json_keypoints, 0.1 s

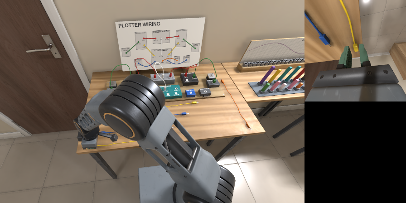R 318 402 35, 0 21 -98, -100 -1 0, 23. Base. Head -7 52. Camera 15 158 692, 62 -7 -78, -11 -99 0
{"arm": {"points": [318.4, 377.8, 152.8, 339.4, 402.6, 35.3, 296.4, 402.4, 35.5]}, "base": [0.0, 0.0, 0.000], "head": [-0.114, 0.899]}

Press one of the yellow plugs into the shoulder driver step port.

{"arm": {"points": [318.2, 376.8, 137.9, 338.5, 401.6, 20.4, 296.9, 401.5, 20.6]}}
